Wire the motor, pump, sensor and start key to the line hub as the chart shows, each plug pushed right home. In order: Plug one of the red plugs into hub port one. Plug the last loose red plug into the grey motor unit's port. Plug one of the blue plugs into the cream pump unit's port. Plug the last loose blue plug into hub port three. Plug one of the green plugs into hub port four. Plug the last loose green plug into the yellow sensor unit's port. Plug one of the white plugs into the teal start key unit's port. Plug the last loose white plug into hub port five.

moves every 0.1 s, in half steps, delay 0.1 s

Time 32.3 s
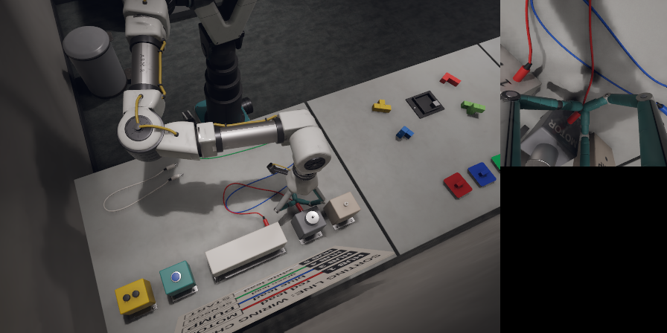C565 R546725324505599490575503566001t500492665i505503665m496505665e451654339

Rm510491493
Rt500511494
R504496499498498501500i487492493
R507494499498496501500
R510492497498492501500
R512492495498492501500
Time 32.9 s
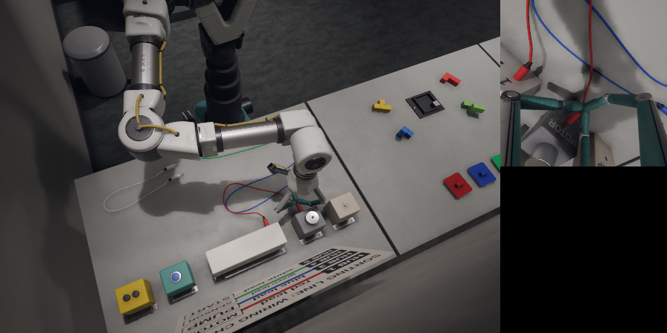C565 R547725324505599490574504567000t500492666i505503665m497505665e452654339

R512492493500490500500
R512494490500490500500
R510494487
R508496485
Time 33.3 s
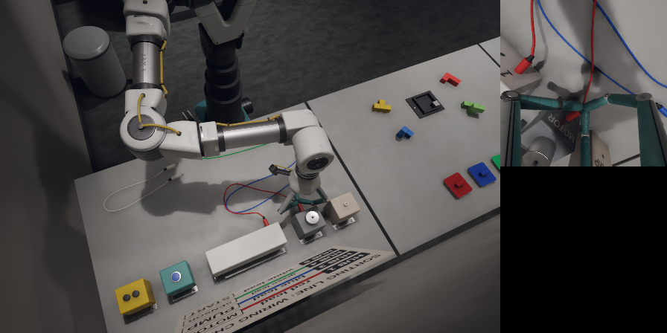C565 R548725323505599490571504571001t500492666i505503666m497505665e453654339

R507496486500498503500
R507496489
hold
R505496491500498500500
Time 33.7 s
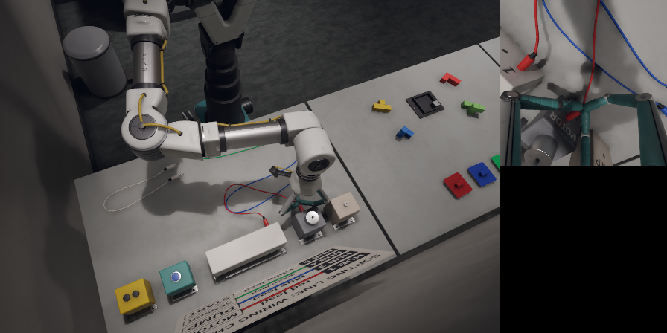C565 R548725322504599489570504571001t500492666i505503666m497505665e454654339

hold
hold
hold
R505494496
R503494500
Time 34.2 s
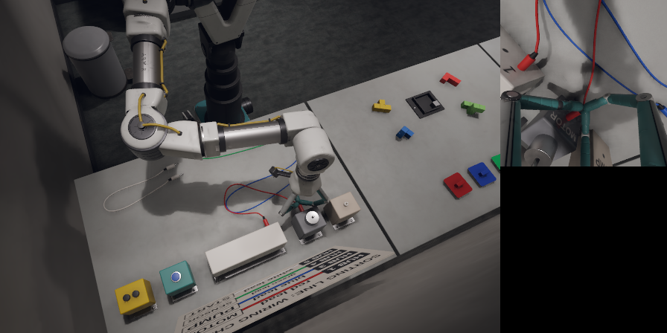C565 R548725322505599489569504572001t500492666i505504666m497505665e454654339

R501494504
R498496507
R499496508
hold
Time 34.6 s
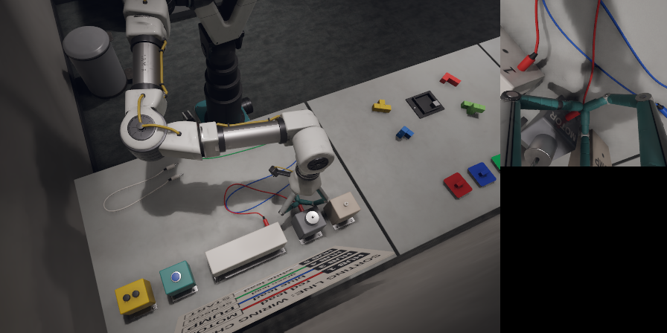C565 R548725323505599489570504572000t500492666i505503666m497505665e453654339

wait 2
R499498506t500512493
Rt500508496i492495495m506494496
Rt500500499i501500499m498499500
Rt500495501i507504501m492502502
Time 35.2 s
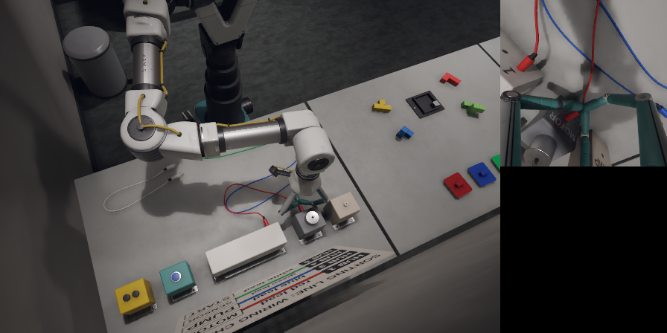C565 R548725323505599490570504572000t500492666i504503666m496505665e453654339

R499498506t500494501i509505501m491503502
Rt500495501i508504502m491503502
Rt500498501i503501501m497501501
hold
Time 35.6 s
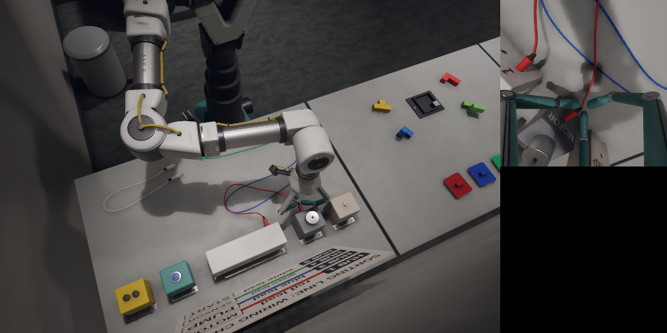C565 R548725324505599490569504572016t500485667i513507667m488507667e453654339

Rt500501500i499500500m501500500
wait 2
R499486506t500498500i502501500m498501500e497488497
R498476510500498500500
R494464518500484503500t500498500
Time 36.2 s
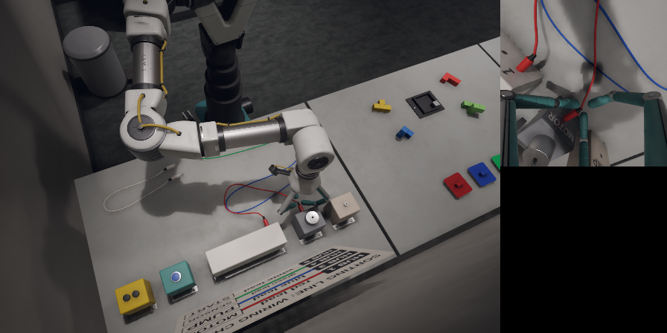C565 R548724324505599490569504572019t500484668i513508667m486508668e453653339

R492460525501470504500
R493462532501452507500
R496468539502438509500
R501480546502430509500
